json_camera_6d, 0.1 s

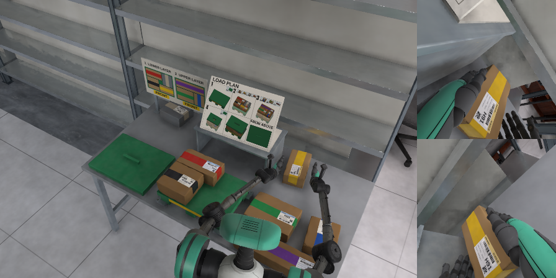R 494 161 2007, -65 -30 70, 74 -5 67, 28, tips 56 104 74, 26 140 101, 4 153 102, -18 145 98, -40 122 85. L 450 160 2019, 98 11 19, 15 32 -94, 30, tips 56 -104 74, 27 -143 97, 5 -153 102, -18 -145 97, -39 -121 88. Base. Camera 1643, -3 -72 -70
{"right": {"position": [0.494, 0.161, 2.007], "rotation": [0.167, -0.954, -0.248, 0.737, -0.046, 0.674], "gripper": 0.028, "thumb": [0.056, 0.104, 0.074], "index": [0.026, 0.140, 0.101], "middle": [0.004, 0.153, 0.102], "ring": [-0.018, 0.145, 0.098], "little": [-0.040, 0.122, 0.085]}, "left": {"position": [0.450, 0.160, 2.019], "rotation": [0.161, -0.942, -0.293, 0.145, 0.316, -0.938], "gripper": 0.030, "thumb": [0.056, -0.104, 0.074], "index": [0.027, -0.143, 0.097], "middle": [0.005, -0.153, 0.102], "ring": [-0.018, -0.145, 0.097], "little": [-0.039, -0.121, 0.088]}, "base": [0.000, 0.000, 0.000]}

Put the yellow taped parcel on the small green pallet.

{"right": {"position": [0.488, 0.172, 2.022], "rotation": [0.177, -0.954, -0.243, 0.735, -0.037, 0.677], "gripper": 0.028, "thumb": [0.056, 0.104, 0.075], "index": [0.026, 0.143, 0.098], "middle": [0.004, 0.153, 0.102], "ring": [-0.018, 0.145, 0.098], "little": [-0.040, 0.122, 0.086]}, "left": {"position": [0.455, 0.173, 2.030], "rotation": [0.162, -0.936, -0.312, 0.127, 0.333, -0.934], "gripper": 0.029, "thumb": [0.056, -0.104, 0.075], "index": [0.027, -0.143, 0.097], "middle": [0.005, -0.153, 0.102], "ring": [-0.018, -0.145, 0.097], "little": [-0.040, -0.123, 0.085]}, "base": [0.000, 0.000, 0.000]}
